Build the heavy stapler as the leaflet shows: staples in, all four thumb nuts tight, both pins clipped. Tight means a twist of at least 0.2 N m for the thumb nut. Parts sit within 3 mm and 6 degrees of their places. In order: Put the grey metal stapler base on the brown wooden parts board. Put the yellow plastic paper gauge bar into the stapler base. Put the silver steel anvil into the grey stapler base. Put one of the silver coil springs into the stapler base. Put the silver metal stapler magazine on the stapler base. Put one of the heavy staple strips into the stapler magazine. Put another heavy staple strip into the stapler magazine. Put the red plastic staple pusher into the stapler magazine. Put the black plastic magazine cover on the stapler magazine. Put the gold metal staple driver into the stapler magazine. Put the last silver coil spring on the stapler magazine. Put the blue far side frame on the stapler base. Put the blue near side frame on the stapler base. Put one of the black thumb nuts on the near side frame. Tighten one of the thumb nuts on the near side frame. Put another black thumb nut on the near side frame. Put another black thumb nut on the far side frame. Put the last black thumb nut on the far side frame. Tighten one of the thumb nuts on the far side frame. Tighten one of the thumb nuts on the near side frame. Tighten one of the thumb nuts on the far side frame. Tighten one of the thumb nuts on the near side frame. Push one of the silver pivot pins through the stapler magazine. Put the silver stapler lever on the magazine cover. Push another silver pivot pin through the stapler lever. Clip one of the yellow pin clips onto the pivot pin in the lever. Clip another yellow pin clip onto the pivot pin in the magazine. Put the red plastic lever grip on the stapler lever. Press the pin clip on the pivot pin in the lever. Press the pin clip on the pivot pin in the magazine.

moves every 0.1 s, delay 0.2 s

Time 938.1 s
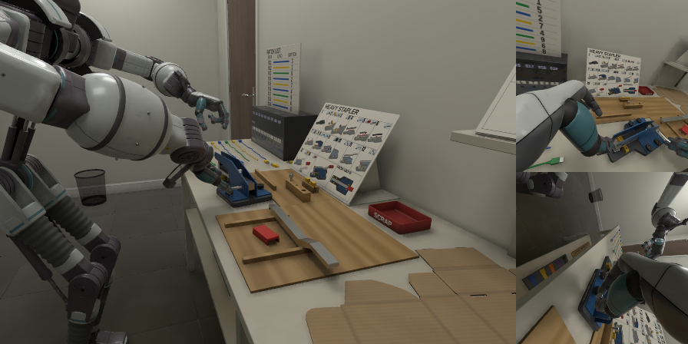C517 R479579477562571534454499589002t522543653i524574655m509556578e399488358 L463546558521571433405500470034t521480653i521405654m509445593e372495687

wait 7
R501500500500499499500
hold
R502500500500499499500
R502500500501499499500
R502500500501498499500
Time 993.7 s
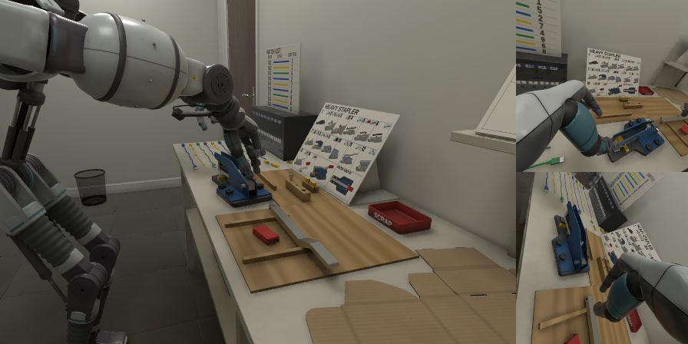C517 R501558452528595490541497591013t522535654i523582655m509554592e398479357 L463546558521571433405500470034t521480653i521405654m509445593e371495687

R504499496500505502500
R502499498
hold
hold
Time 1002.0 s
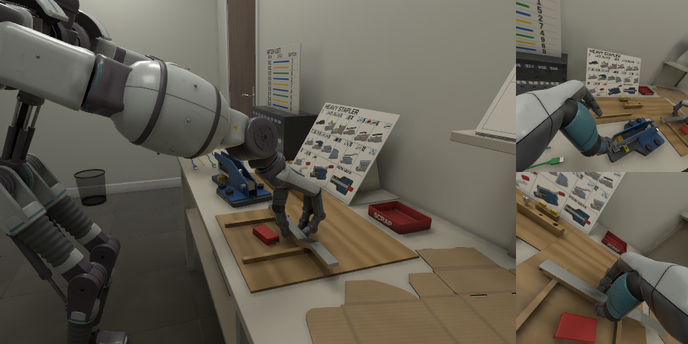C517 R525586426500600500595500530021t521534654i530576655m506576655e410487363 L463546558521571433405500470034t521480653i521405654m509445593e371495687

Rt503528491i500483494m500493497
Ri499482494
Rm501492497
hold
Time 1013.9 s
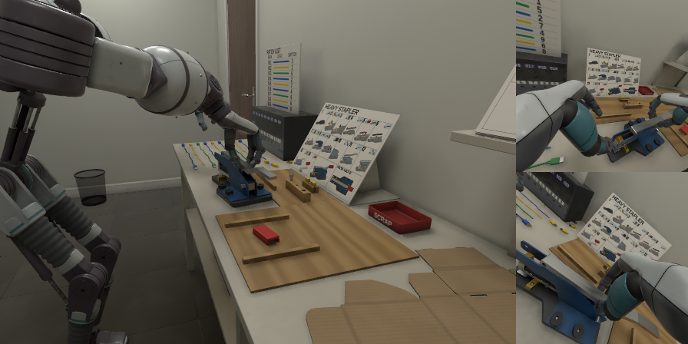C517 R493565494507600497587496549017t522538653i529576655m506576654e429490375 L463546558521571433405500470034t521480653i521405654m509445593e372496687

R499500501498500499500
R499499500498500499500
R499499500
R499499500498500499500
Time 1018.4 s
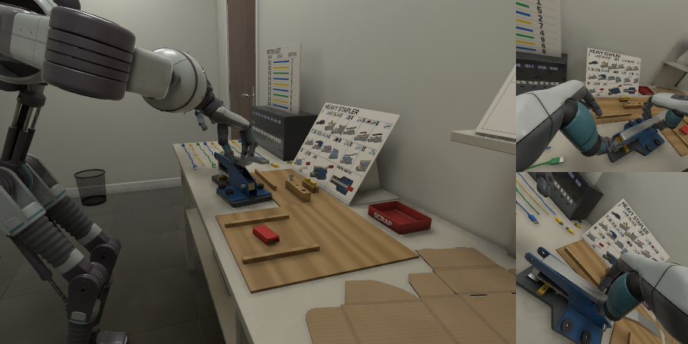C517 R488563504514598485587495549017t521538653i529576655m506576654e439493386 L463546558521571433405500470034t521480653i521405654m509445593e371496687

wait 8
R499500500
hold
R499501500
hold
hold
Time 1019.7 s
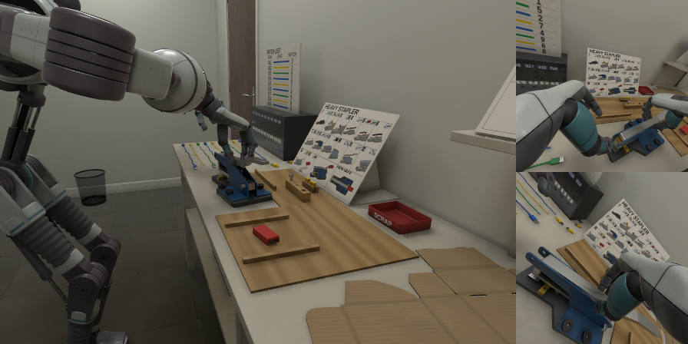C517 R488564504514598485587496549017t521538653i529576655m506576654e439493386 L463546558521571433405500470034t521480653i521405654m509445593e371496687

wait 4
Rt501520494i501485495m500494497
Rt500515496i501488496m500495498
Rt500513497i500490497m500496498
Rt499511497i499492497m500497498
Rt499510498i499493498m500498499
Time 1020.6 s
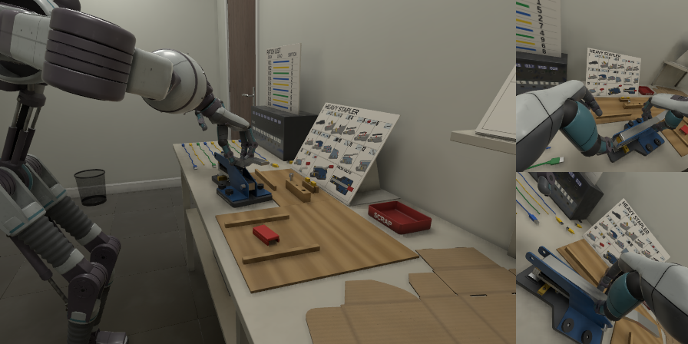C517 R488564504514598485587495549018t522538653i531576655m506576654e439493386 L463546558521571433405500470034t521480653i521405654m509445593e371496687

Rt499509498
Rt499508498i500494498
Rt499507498m500498499
hold
Rt499507498
Rm500499500
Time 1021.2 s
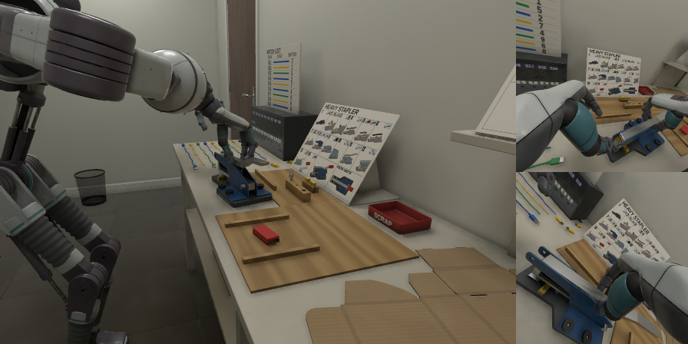C517 R488564504514598485587495549019t521537654i530576655m506577654e439493386 L463546558521571433405500470034t521480653i521405654m509445593e371496687

Ri500495499
hold
hold
Rt499505498
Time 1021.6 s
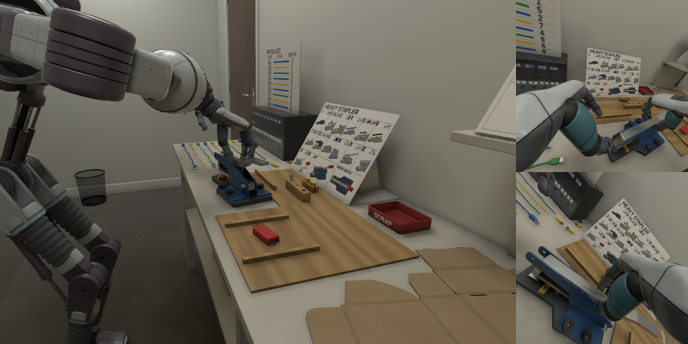C517 R488564504514598485587495549019t521537654i530576655m506577654e439493386 L463546558521571433405500470034t521480653i521405654m509445593e371496687

Rt499505499i500495499
hold
Rt500504499m500499499
Ri500496499
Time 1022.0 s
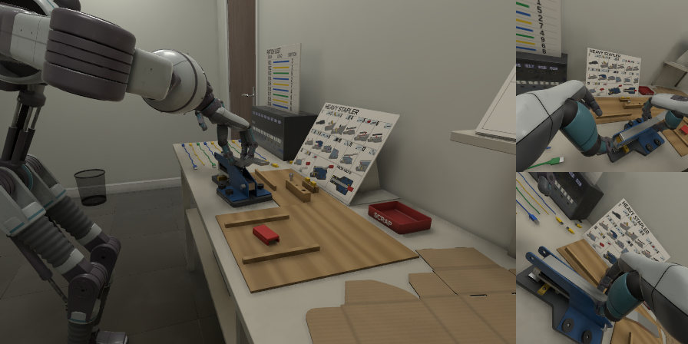C517 R488564504514598485587495549020t521537653i530576655m506577654e439493386 L463546558521571433405500470034t521480653i521405654m509445593e371496687

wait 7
Rm500500501
hold
hold
R500500500t500502499i500498499m500500499
Rt500499500i500499500
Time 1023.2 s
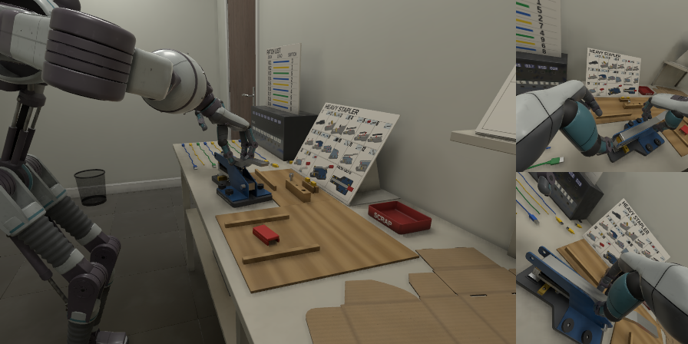C517 R488564504514598485587495549020t522536653i530576656m505577655e439493386 L463546558521571433405500470034t521480653i521405654m509445593e371496687

Ri500501500
Rt500498500i500502500m500502500
Rt500496500i500508499m500505500
Rt500493500i500510499m500509500
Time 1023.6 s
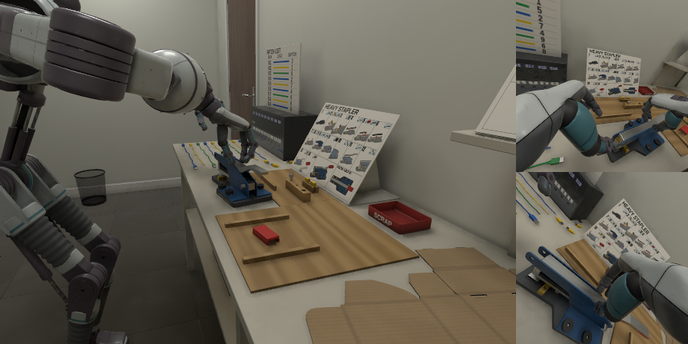C517 R488564504514598485587495549020t521536653i530576655m506577654e439493386 L463546558521571433405500470034t521480653i521405654m509445593e371496687

hold
Rt500497500m500504501
hold
hold
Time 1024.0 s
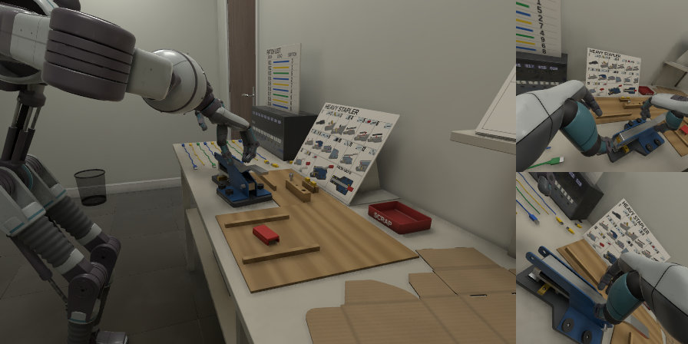C517 R488564504514598485587495549035t521530653i530585654m505585654e439493386 L463546558521571433405500470034t521480653i521405654m509445593e371496687

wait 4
R500500499
R501500497
R504499493
R507499489e495494493
R508499486501500501500
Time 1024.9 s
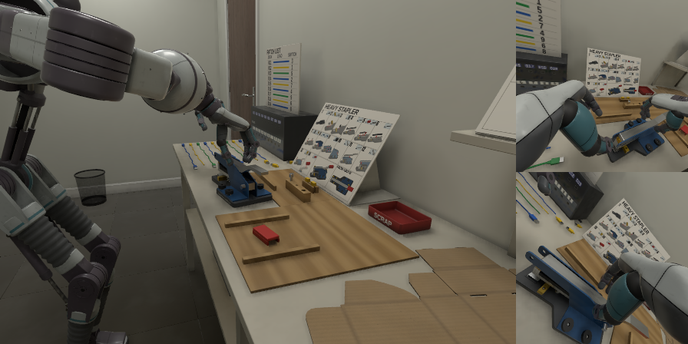C517 R488564503514598485587495549036t521529653i530587654m505586655e439493385 L463546558521571433405500470034t521480653i521405654m509445593e371496687

R509501485503501503500
R509500486504501504500
R508502486505501505500
R507502487506500505500
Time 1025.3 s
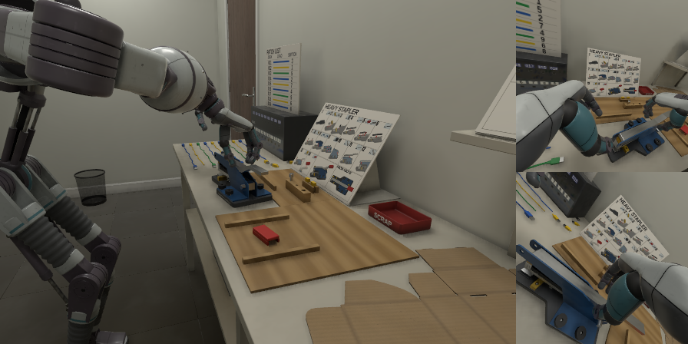C517 R491564499512598486587496549036t521529653i530587654m505586655e435491381 L463546558521571433405500470034t521480653i521405654m509445593e372496687

R508502487506500505500
R508502488505500504500
R508502489505501504500
R506502491505501504500
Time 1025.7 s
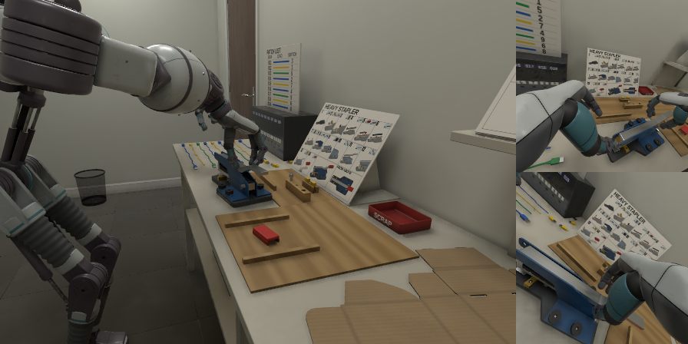C517 R494565493505600494587499548036t521529653i530587654m505586655e430490376 L463546558521571433405500470034t521480653i521405654m509445593e372496687

R504501493
R502500495502500501500
hold
R500500500
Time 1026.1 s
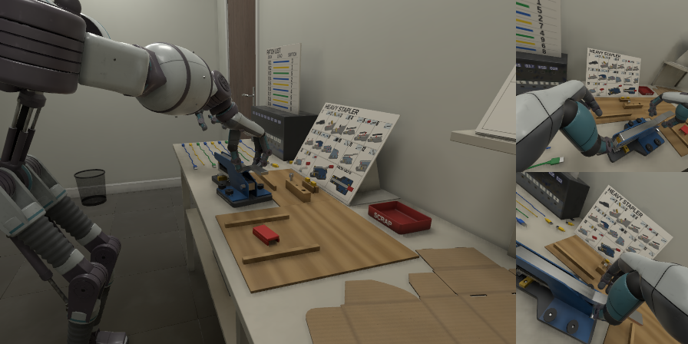C517 R496565490500600500588500547036t521529653i530587654m505586655e426489373 L463546558521571433405500470034t521480653i521405654m509445593e372496687

hold
hold
hold
hold
hold
